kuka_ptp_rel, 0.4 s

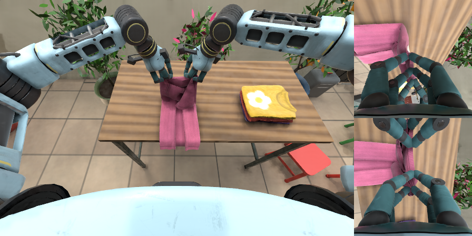R joints 102 35 -103 96 97 -60 58, 537 -53 180, 23 31 -92, 97 0 24, 0, tips 19 -3 131, 19 6 133, -19 2 130, -19 -13 130. L joints 83 33 -80 95 82 -74 -121, 536 43 179, 23 -31 -92, 97 0 24, 0, tips 18 -1 129, 19 -17 129, -19 -5 132, -19 5 132. Torso joints 665. Base. Head 0 60. Camera 121 0 568, 49 0 -87, 0 -100 0

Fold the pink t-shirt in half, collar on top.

R: PTP_REL {A1 -1.60, A2 -2.97, A3 1.15, A4 -7.12, A5 1.54, A6 -0.80, A7 -4.43}
R: GRIP(0.6)
L: PTP_REL {A1 0.05, A2 -2.92, A3 0.48, A4 -6.98, A5 0.73, A6 0.01, A7 -4.30}
SET_base({forward -23.0, left -0.5, turn_left 0.00})
